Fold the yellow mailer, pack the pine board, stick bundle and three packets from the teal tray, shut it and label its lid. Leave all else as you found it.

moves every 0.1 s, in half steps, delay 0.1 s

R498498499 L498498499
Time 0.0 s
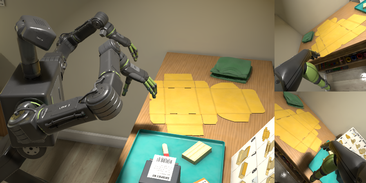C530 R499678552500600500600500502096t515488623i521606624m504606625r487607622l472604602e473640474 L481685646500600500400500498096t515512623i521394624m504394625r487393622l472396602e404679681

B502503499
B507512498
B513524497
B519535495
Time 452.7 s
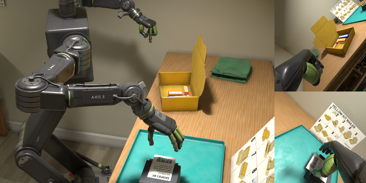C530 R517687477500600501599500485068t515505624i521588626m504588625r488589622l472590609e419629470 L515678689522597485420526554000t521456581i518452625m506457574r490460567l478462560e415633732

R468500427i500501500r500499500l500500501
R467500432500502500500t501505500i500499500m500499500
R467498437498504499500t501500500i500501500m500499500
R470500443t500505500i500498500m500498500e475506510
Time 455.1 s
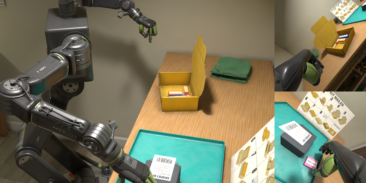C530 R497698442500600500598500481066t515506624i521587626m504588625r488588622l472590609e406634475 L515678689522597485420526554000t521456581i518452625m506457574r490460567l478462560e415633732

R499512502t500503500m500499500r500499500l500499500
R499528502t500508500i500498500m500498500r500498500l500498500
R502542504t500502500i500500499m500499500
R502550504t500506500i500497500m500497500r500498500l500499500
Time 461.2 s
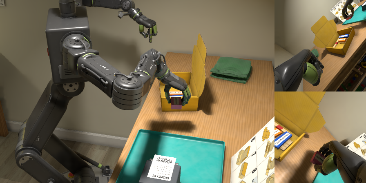C530 R537691557500600500600500501037t515521624i521573625m504572625r488572622l473570609e491637483 L515678689522597485420526554000t521456581i518452625m506457574r490460567l478462560e415633732

hold
R497498497
hold
R497498497
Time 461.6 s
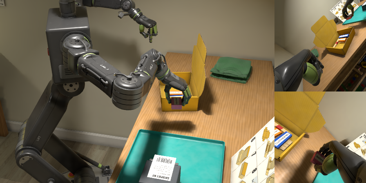C530 R537691557500600500600500501037t515521624i521573625m504572625r488572622l473570609e490637482 L515678689522597485420526554000t521456581i518452625m506457574r490460567l478462560e415633732

hold
hold
R504500541
R509502584500498500500
R509504600t501512498m500496498r500499500e583508585
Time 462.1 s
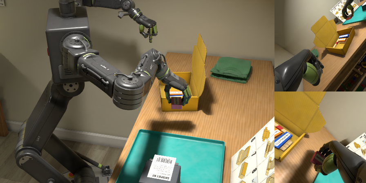C530 R539691565500600500600500502037t515521624i521573625m504572625r488572622l473570609e498638490 L515678689522597486420526554000t521456581i518452625m506457574r490460567l478462560e415633732

R507506599500498500500e572506585
R505504592500496500500e559508585
R504504588e550508586
R503508585501498498500e543512585
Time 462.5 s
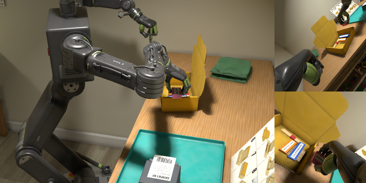C530 R541693587500600499600500503037t515521624i521573625m504572625r488572622l473570609e512640509 L515678689522597485420526554000t521456581i518452625m506457574r490460567l478462560e415633732

R502506584e536512587
R500504582e529508586
R500500579
R500504574
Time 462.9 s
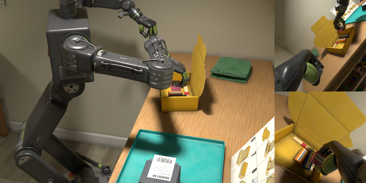C530 R541694606500600500600500504037t515521624i521573625m504572625r488572622l473570609e519642527 L515678689522597485420526554000t521456581i518452625m506457574r490460567l478462560e415633732

R498506567
R497502561
R497502556
R499504547e502500552
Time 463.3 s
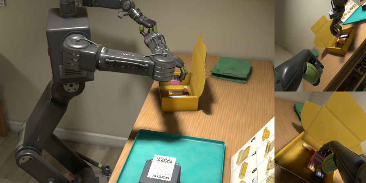C530 R541696620500600500600500504037t515521624i521573625m504572625r488572622l473570609e521644542 L515678689522597485420526554000t521456581i518452625m506457574r490460567l478462560e415633732

R500506540
R499512531
R498518524
R499528520
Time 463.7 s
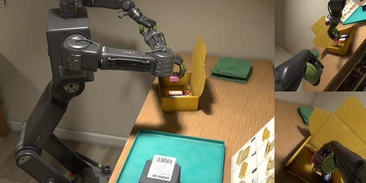C530 R541698628500600500600500504037t515521624i521573625m504572625r488572622l473570609e521645550 L515678689522597485420526554000t521456581i518452625m506457574r490460567l478462560e415634732

R498538517
R497544516
R497544513
R498538506e495516515
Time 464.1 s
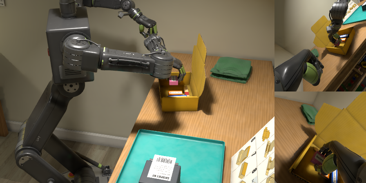C530 R541707632500600500600500504037t515521624i521573625m504572625r488572622l473570609e519651554 L515678689522597485420526554000t521456581i518452625m506457574r490460567l478462560e415634732

R499530502
R500526497
R497526497
R500526497
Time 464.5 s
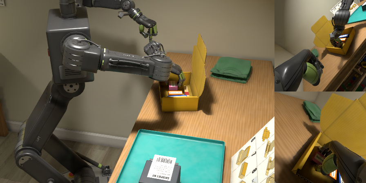C530 R541715633500600500600500504037t515521624i521573625m504572625r488572622l473570609e519654555 L515678689522597485420526554000t521456581i518452625m506457574r490460567l478462560e415634732

R500526497t501509498i499495499m501497499
R498514499t500503500i500498500m500499500
R497504497t500499500i500501500m500501500r500501500l500501500
Rt500497500i501504500m500503500r500504500l500504500
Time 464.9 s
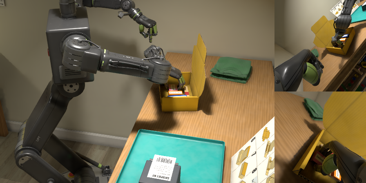C530 R542718633501600500600499504038t515520624i521573625m504573625r488572622l473570609e518656555 L515678689522597485420526554000t521456581i518452625m506457574r490460567l478462560e415634732

Rt500495500i500505500m500505500r500506500l500506500
Rt500492500i500508500m500509500r500509500l500512500
Rm500506500l500508500
Rt500494500i500505500l500506500
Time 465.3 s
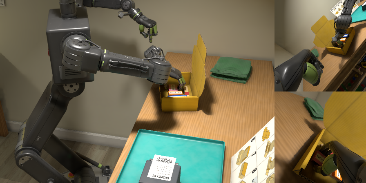C530 R541719633500600500600500504053t515513624i521581625m504581625r488581622l472581609e518656555 L515678689522597485420526554000t521456581i518452625m506457574r490460567l478462560e415634732

Rt500498500i500501500m500500501l500503500
Rt500501500i500499500
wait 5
R497498497m500501500
hold
hold
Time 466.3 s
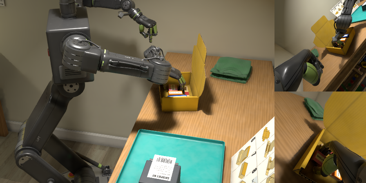C530 R541719633500600500600500504054t515512624i521582625m504582625r488582622l472584609e518656555 L515678689522597485420526554000t521456581i518452625m506457574r490460567l478462560e415634732

hold
R498478496
R498458496
R498444499e507468501
R497440497e507464501
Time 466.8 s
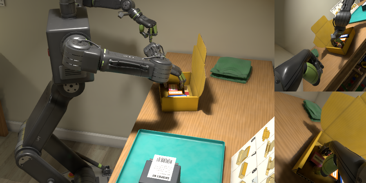C530 R541712632500600500600500504054t515512624i521582625m504582625r488582622l472584609e519652554 L515678689522597485420526554000t521456581i518452625m506457574r490460567l478462560e415634732

R495430496501496498500e509462492
R492422491503492497500e509462484
R489412485505490497500e508458475
R490404478505490497500t500495500i500505500m500505500r499505500l500505500e507454467
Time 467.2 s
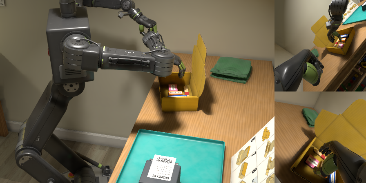C530 R540695631502600503600497509054t515512624i521582625m504582625r488582622l472584609e521643550 L515678689522597485420526554000t521456581i518452625m506457574r490460567l478462560e415633732

R495402472507486495500e505452457
R502398467508480494500t500495500i500505500m500505500r500505500l500504500e503450444
R504400461509480492500t500494500i500506500m500506500r500506500l501502500e498456435
R504404456511480494500t500494500l500504499e492462433
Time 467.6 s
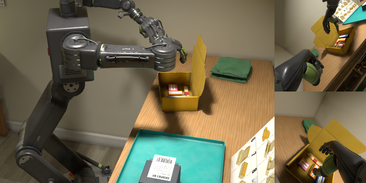C530 R540670623507599510597491523069t515505624i521589625m504589626r487590622l473590609e521633538 L515678689522597485420526554000t521456581i518452625m506457574r490460567l478462560e415634732

R508412454510482495500t500492500i500507500m500507500r500507500l500506498
R511426454507484495500l500506498
R511436457507486495500t500494500i500505500m500506500r500506500l500506498
R510446461507488495500t500495500i500505500m500505500r500506500l500505498
